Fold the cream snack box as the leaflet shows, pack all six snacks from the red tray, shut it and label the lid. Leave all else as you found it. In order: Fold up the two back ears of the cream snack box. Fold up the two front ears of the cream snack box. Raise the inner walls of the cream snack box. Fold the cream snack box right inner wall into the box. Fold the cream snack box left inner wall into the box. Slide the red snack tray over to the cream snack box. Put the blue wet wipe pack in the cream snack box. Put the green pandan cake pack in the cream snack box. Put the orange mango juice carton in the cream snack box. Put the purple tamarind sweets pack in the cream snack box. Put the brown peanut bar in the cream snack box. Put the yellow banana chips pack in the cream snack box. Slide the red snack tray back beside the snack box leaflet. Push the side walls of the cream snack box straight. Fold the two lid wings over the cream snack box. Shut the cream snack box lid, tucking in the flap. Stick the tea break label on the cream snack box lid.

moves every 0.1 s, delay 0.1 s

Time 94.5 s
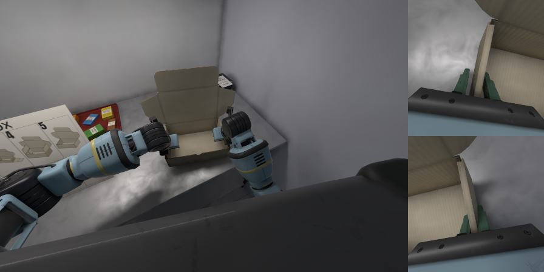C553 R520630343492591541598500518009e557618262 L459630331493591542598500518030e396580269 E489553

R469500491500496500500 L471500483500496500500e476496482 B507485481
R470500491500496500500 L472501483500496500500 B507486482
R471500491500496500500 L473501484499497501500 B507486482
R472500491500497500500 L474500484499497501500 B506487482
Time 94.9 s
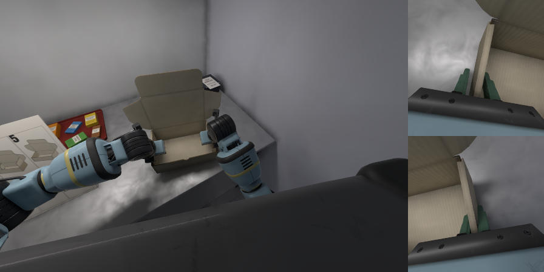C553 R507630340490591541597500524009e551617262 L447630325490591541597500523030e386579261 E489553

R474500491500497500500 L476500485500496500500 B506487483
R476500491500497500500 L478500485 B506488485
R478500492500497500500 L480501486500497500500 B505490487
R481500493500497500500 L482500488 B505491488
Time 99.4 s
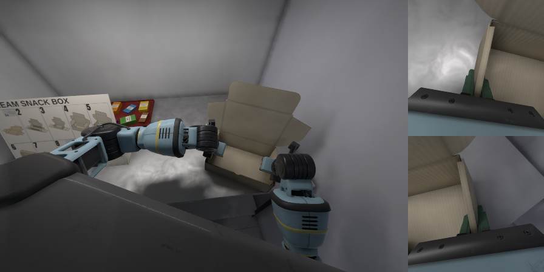C550 R571631312516591539592500460009e562621224 L514631337516591538592500461010e428581314 E518550

R499500500
hold
hold
R499500500500500500521 L500500500501500500520
hold
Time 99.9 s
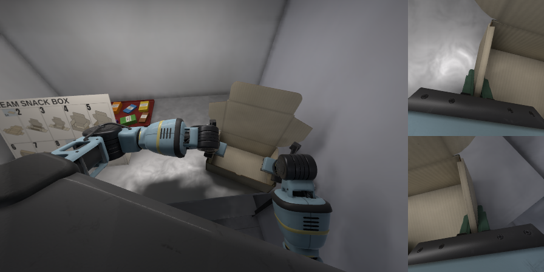C550 R571631312517591539592500460013e562621224 L514631336517591539592500460018e428581314 E518550

hold
hold
R499491499502500499500 L499489500
R498475496505500498500 L498468499502500499500
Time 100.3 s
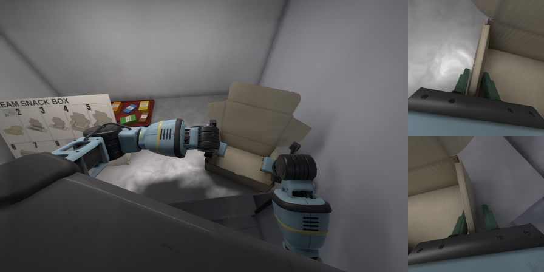C550 R571630311517590540592500460030e562621224 L514629336516591539592500461030e428581314 E518550

R497463493507500497500 L496453499503501499500
R497461492508500497500 L493452499502502501500e495477510
R501466491507500498500 L480465506497506507500e489474510
R508475489506499499500 L459483519490512516500e479473506
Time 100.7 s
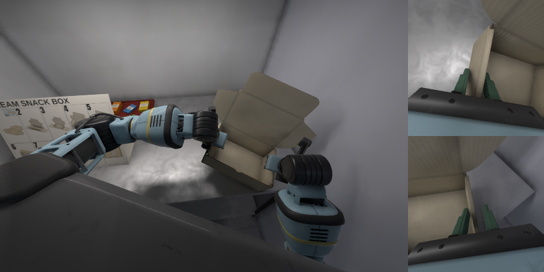C550 R570614308520585549592501461033e562621226 L510611337516590539590503456032e425571318 E518550

R518485486504498501500 L442497529485516522500e474474503
R535498481501500502500 L428499537484518525500
R500500500500500500500 L500500500500500500471
R496499503499501497468 L515499493504495494500
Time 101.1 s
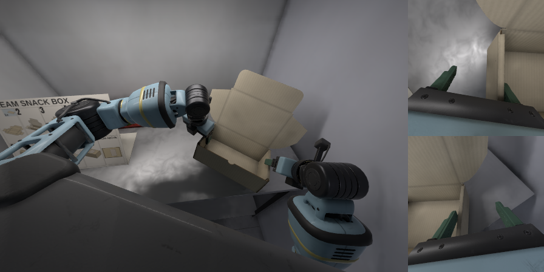C550 R569609306511582556593511466084e562621224 L499610343500596527581516444082e422565319 E518550

hold
L495500504
hold
R500500500500500500500
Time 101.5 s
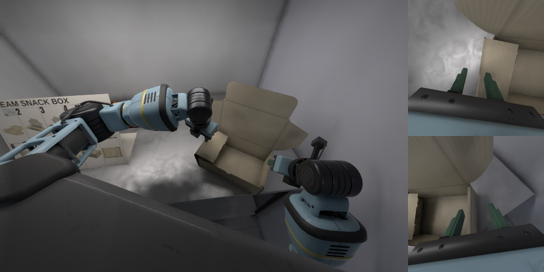C550 R568609306512582556594509467054e562621224 L501610341503596526581513442025e423566319 E518550

R500500500
L500500500
hold
Re513499499
Re529497499
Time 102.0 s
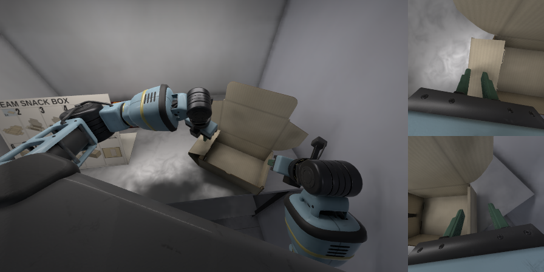C550 R568609306512582556594509467054e564621224 L501610341504596526581513442025e422566319 E518550

Re538494500
Re540492500
Re540489501
Re539487502
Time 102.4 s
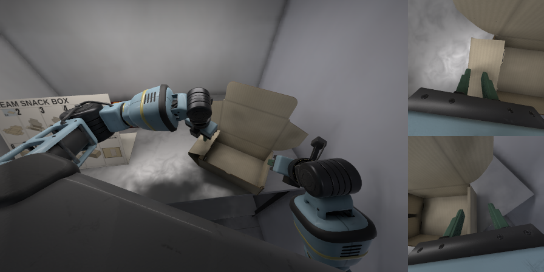C550 R568609306512582556594509467054e581618224 L501611341504596526581513442025e422566319 E518550

Re537485502
Re536482503
Re535480503
Re533479504
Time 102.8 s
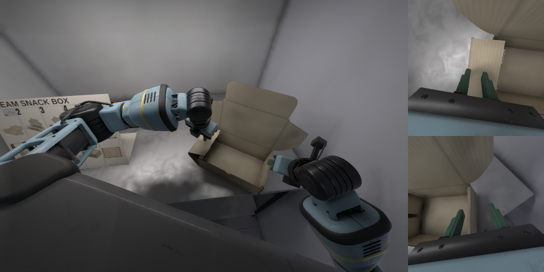C550 R568609306512582556594509467054e596610225 L501610341504596526581513442025e422566319 E518550

Re532477505
Re530475506
Re528474506
Re526473506
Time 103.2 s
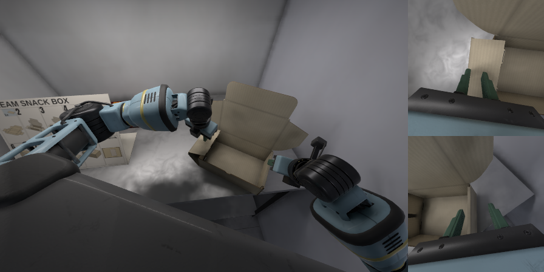C550 R568609306512582556594509467054e607603227 L501610341504596526581513442025e423566319 E518550

R499502500
hold
hold
hold
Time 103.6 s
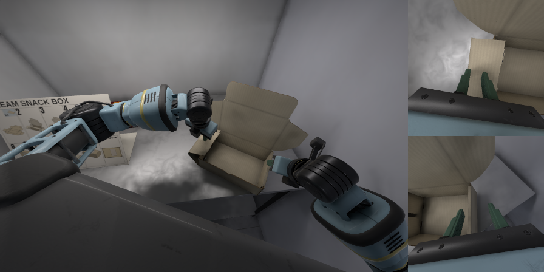C550 R568609306512582556594509467054e606603226 L501611341504596526581513442025e423566319 E518550

hold
Re495504499
Re484514497
Re474521496
Re469522495
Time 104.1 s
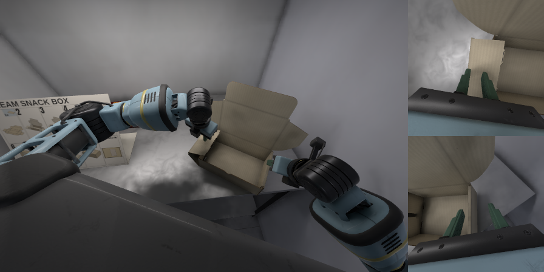C550 R568609306512582556594509467054e600608225 L501611341504596526581513442025e422566319 E518550

Re467520496
Re465519496
Re466516497
hold
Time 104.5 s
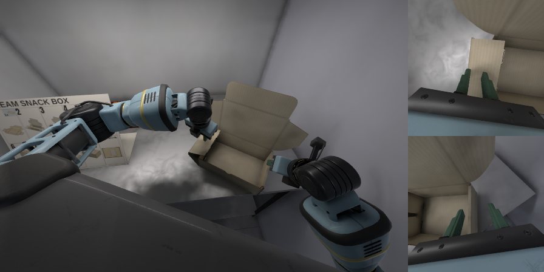C550 R568609306511582556594509467054e586616224 L501610341504596526581513442025e422566319 E518550

Re491503500
hold
hold
R500500500
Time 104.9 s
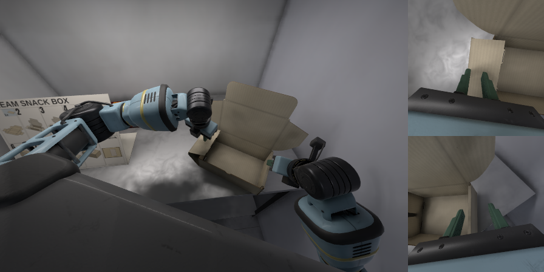C550 R568609306512582556594509467054e583617224 L501610341504596526581513442025e422566319 E518550

R500501500 L500501500
R500502500e500497496 L500502500
R500502500e500493492 L500502500e500495496
Re500488488 L500501500e500490494
R500502499499500501500e500484485 L500502499e500487492
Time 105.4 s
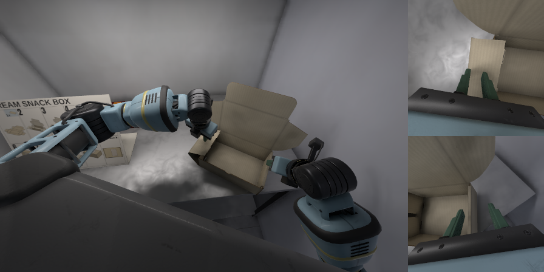C550 R568612307512582556594509467054e584617222 L501613343504596527581513442025e423567319 E518550

Re500481484 Le501485491
R500501500500500500500e499482485 L500500499e501485491
R500500500e499484487 L500500500e501487492
Re499488491 L500499500e501490493
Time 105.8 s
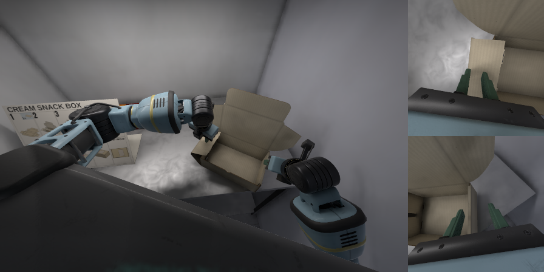C550 R570621313512582556594509467054e586618222 L503622348503596526581513442025e425569321 E518550

R500499499 Le500495496
R500500500
R500500500 L500500500
hold
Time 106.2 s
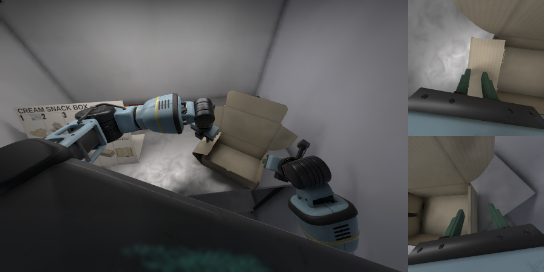C550 R571624315511582555594509467054e586619223 L504625350503596526580513442025e426571323 E518550

hold
R499500500500501499473 L500499501499500499526
R494503502498506497500 L497500502495500494500
R488506504496511496488 L495502503491500489500
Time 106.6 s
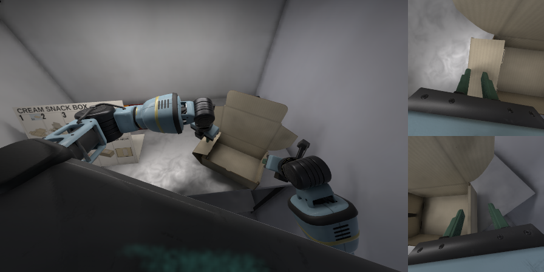C550 R571624315513583555593508465045e584619225 L504624351505597525581511442031e424571322 E518550

R486508505496513496500 L493502505489500486500
R489513505496511496500 L494501505488501486500
R494522503495506499495 L495500504488501486500
R499528502494502502500 L495500504488500486500
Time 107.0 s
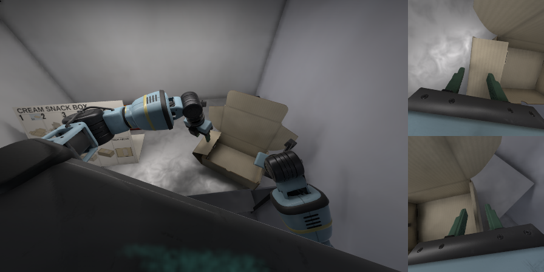C550 R566629317526585546587501450041e577620230 L502625352524597508580485442051e416573319 E518550

R501529501494501503500 L495500504488500486500
R501526501495500503494 L494500505488500486500
R500522500496500502500 L495502504488501485500
R500518500497500502489 L497503503489501484500
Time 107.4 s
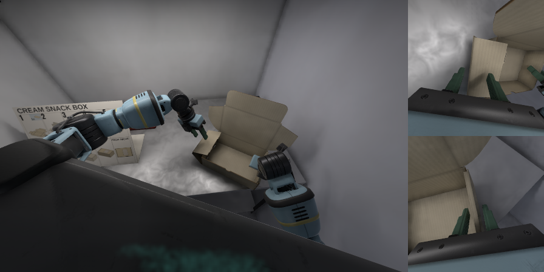C550 R566640318523589539586500449030e576620229 L499625354543590490574459447051e411576316 E518550

R500510500 L502507500490501485500
R500503500499500501491 L506511497491502486500
L509515494491502485500
R500500500500500500497 L509515494492502485500e507516494
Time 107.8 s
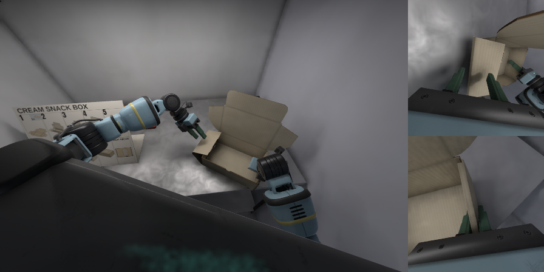C550 R566644318521591536586500449010e575621228 L500629354561575476561436453051e412583313 E518550

L506510496495501491500
hold
L501500500500500499500
hold
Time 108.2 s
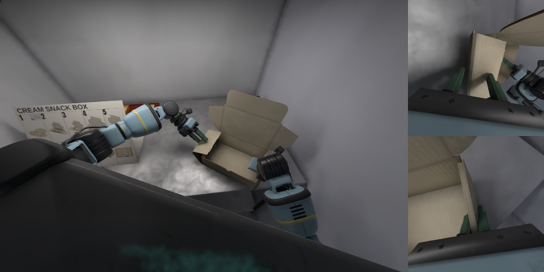C550 R566644318521591536586500449009e575621228 L502632353569566471553427457051e413585312 E518550

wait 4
R500499500
hold
hold
L506498498500501500500
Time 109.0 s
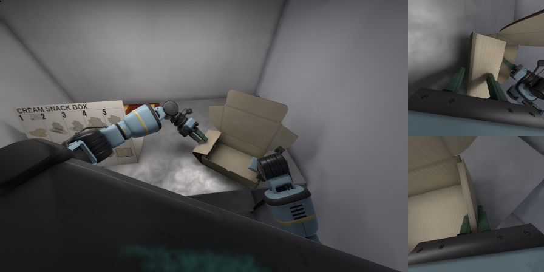C550 R566644318521591536586500449009e575621228 L502632353569566471552426457051e413585312 E518550

L513495495
L517495492
L517497491501500502504
L516500491502500504500
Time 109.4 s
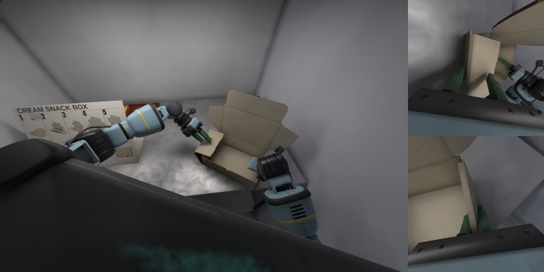C550 R566644318521591536586500449009e575621228 L508631350568567471553427456054e416586313 E518550

L515502492503499506500
L514505492504499508500
L512506493505499508500
L507504496504499505500
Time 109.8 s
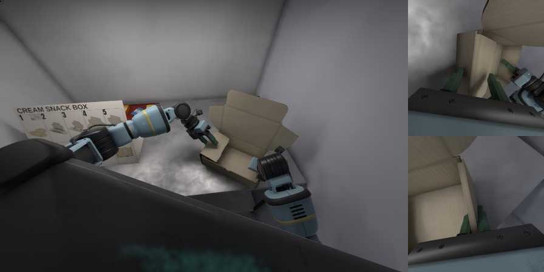C550 R566644318521591536586500449009e575621228 L514632346561576476561436453055e418584314 E518550

hold
L500500500500500500500
L500500500
hold
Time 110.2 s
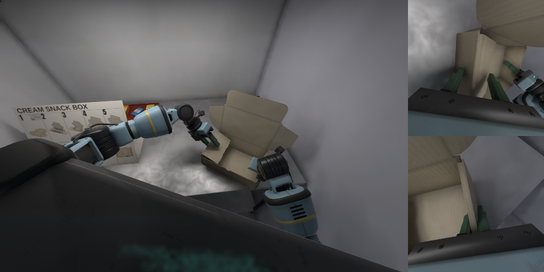C550 R566644318521591536586500449009e575621228 L515633346560577477562438452055e419584315 E518550

hold
L502505501505499509500
L502511502511497518487
L502515502516495521500
L499518503520495519490
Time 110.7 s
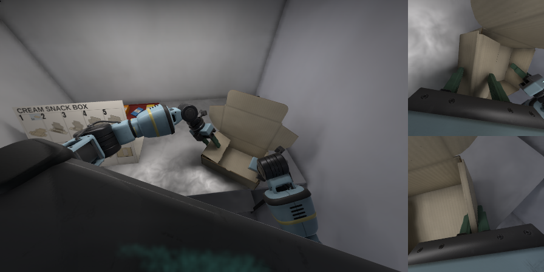C550 R566644318522591536586500449009e575621228 L515636347547588488573455448048e422581317 E518550

L497516504524495515486
L495513505525494510475
L495508506521495506500e499502499
L496506504515496503490e500502499
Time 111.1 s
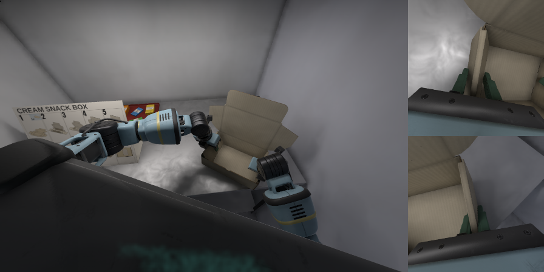C550 R566644318522591536586500449009e575621228 L514642349529593523583488445021e423581317 E518550

L497504503510497504490
L495502503505497505491
L496501503502498504492
L497501502501499502493
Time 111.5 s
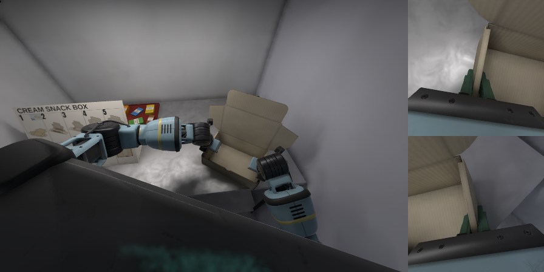C550 R566644318522591536586500449009e575621229 L512642350522590536586499448010e425582317 E518550

L499501501500500501495
L499501501500500500495
L499501501500500500495
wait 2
L499504500500500501514
L499507500500500501504
